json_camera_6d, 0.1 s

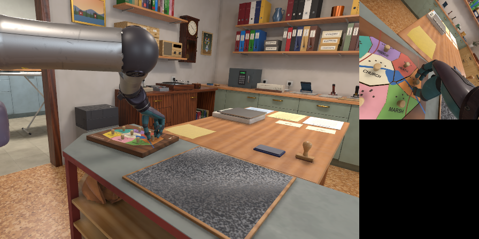R -114 68 925, 2 98 17, 66 -14 74, 26, tips 15 26 124, 24 67 125, 6 67 125, -10 40 66, -21 39 59. Camera 330, 5 -97 -24
{"arm": {"position": [-0.114, 0.068, 0.925], "rotation": [-0.752, -0.101, 0.651, 0.659, -0.142, 0.739], "gripper": 0.026, "thumb": [0.015, 0.026, 0.124], "index": [0.024, 0.067, 0.125], "middle": [0.006, 0.067, 0.125], "ring": [-0.010, 0.040, 0.066], "little": [-0.021, 0.039, 0.059]}}

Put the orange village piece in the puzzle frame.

{"arm": {"position": [-0.113, 0.055, 0.923], "rotation": [-0.752, -0.101, 0.651, 0.659, -0.142, 0.739], "gripper": 0.026, "thumb": [0.015, 0.026, 0.124], "index": [0.024, 0.067, 0.125], "middle": [0.006, 0.068, 0.125], "ring": [-0.010, 0.040, 0.066], "little": [-0.021, 0.039, 0.059]}}
